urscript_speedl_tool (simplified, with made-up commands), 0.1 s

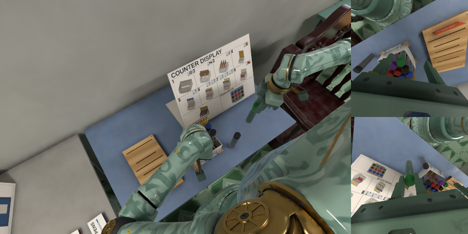R 292 665 435, -16 99 3, -19 0 -98, 25. L 51 746 271, 2 99 14, -100 1 6, 81. Base. Camera 893, -1 86 51, 100 2 0

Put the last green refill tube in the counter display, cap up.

right: speedl(in_tool([-0.171, 0.178, -0.012, 0.00, 0.00, 0.00]), a=5)
right: rq_move(255)
left: speedl(in_tool([0.131, 0.181, 0.044, -0.11, 0.24, -1.11]), a=5)
left: rq_move(29)
set_base([0.000, 0.000, 0.00])
